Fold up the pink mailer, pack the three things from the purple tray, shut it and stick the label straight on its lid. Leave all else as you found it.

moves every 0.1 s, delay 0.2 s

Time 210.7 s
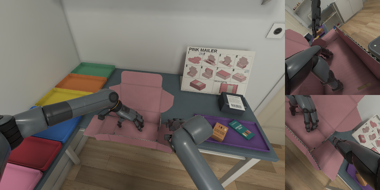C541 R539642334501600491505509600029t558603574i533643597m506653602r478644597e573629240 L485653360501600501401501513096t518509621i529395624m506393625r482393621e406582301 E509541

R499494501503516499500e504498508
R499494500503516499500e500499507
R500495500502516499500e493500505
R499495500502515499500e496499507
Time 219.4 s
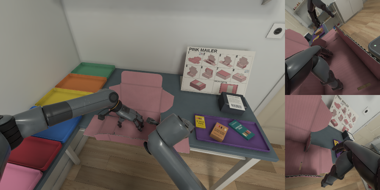C541 R539634333502600502565497576096t517487622i529606623m506607625r482607621e567628247 L485653360501600501401501512096t517508622i529395624m506393625r482393621e406582301 E509541

R488499478498500501500t500517501i499485501m500488500r501489500
R486500475498500501500t500513500i499487500m500488500r501489500
R484502473498499501500t500512500i499487500m500488500r501489500 Lt500499500
R481504470t500508500i499489500m500488500r501489500e499503483
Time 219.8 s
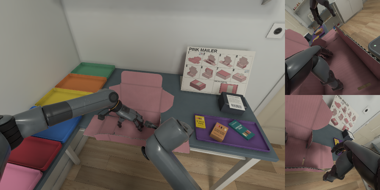C541 R535634326501600501565499576073t517504624i528591625m506596625r483596621e565630242 L485653360501600501401501513096t518509622i529395624m506393625r482393621e406582301 E509541

R480508473499498500500t500506500i500495500m500488500r501489500
R484514482499497500500t500505500m500501500r501492500
R489519492t500512499i500496500m500501500r501494500
R495525499499498500500t500499500i500499500m500499500r500498500
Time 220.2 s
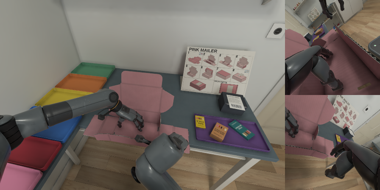C541 R527636313501600500563500578050t517514624i526579625m506582625r484583621e565631235 L485653360501600501401501512096t518508622i529395624m506393625r482393621e407582301 E509541

R500524504499497500500t500504500i500495500m500494500r500499500
R504513510500495501500t500495500i500501500
R506505514500493501500t500497500
R506502516500491500500
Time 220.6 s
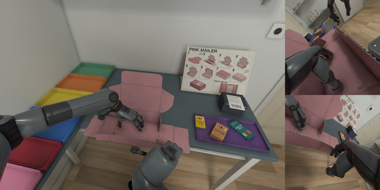C541 R525645313501600499559501580044t517518623i526576625m506580625r485579621e568631232 L485653360501600501401501512096t518508622i529395624m506393625r482393621e407582301 E509541

R506502518500491500500 Lm500506501
R507502519500490500500i500501500e515497509
R508502519500488500500
R507501521500487500500i500502500
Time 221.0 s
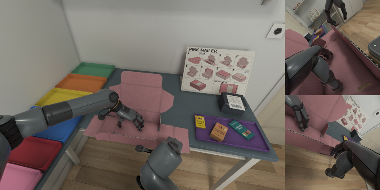C541 R528646319500600499548501588046t517515623i526577625m506579625r485579621e573630235 L485653360501600501401501512096t517509622i529395624m506393624r482393621e407582301 E509541

R504501523500488500500
R501501525500488501500 L497510499t500503500m500505502
R496500524500489501500i501507500 Lt499505500
R490500520500491500500
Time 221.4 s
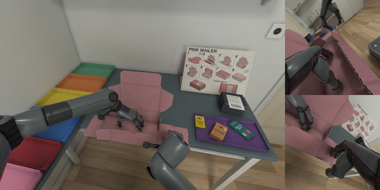C541 R531646328501600499531501595044t517515623i526574624m506578625r485579621e578628240 L485653361502600502401502512096t518508622i529395624m506394624r482393621e406582301 E509541

R484502516500493500500i501512501 Lm500504503
R479504512499495501500i501514501m500503500
R476505510499496501500i501515501m500504500 Lm500499502
R475506509i502516501m500504501 L498515496m500495501
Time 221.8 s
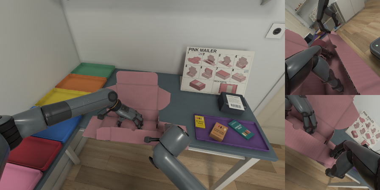C541 R527645335501600500521500598042t517515623i526571624m506576624r485579621e576627246 L484652361503600502401502511096t517513622i529395624m506399625r482393621e406582301 E509541

R474507509i502517501 Lm500490501
R474509509i502517501m500504501 Lm500487501
R479508509i501516500m500505501e491498512 Lm500486500
R484502505i500504500m500501500e496497512 Lm500492500
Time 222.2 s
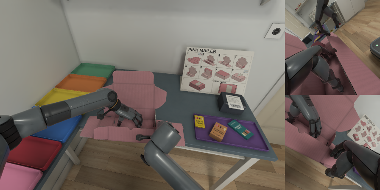C541 R519645337501600500519499598048t517515623i527581625m506578625r485579621e571627251 L484653360502600501401502511096t517513622i529395624m506397625r482393621e406582301 E509541

R489502503i500503500m500498500e499497511 L501509499
Ri500501500e501498506 L503509499
R500503502i500501501 Lm500494499
Ri500501501 Lt501500500
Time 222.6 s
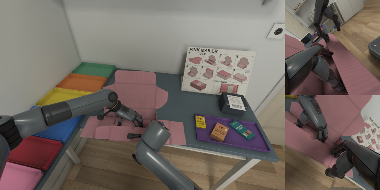C541 R513646338501600500518500598050t517515623i527583625m506580625r485579621e570626254 L484653360502600501401502512096t517513622i529395624m506394625r482393621e406582301 E509541

Ri500500501
Lm500494499
Ri500499500
L501509499
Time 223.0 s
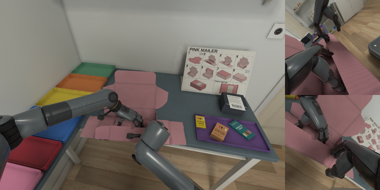C541 R513646338500600500518500598049t517515623i527581625m506579625r485579621e571626254 L485653360502600501401501512096t517514622i529395624m506392625r482393621e407582301 E509541

R501502501 Lm500496500
R500502501i500501499 L500508499
hold
Lt500498500m500497500
